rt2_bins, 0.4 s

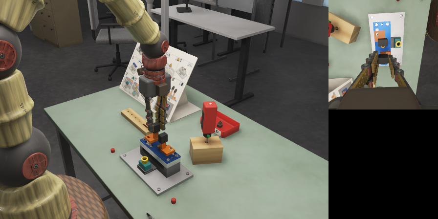R 489 81 161, -1 -1 -100, -99 14 1, 25. Camera -100 -562 735, 60 61 -51, 71 -70 0

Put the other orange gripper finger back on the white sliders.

0 128 128 122 128 128 128 221
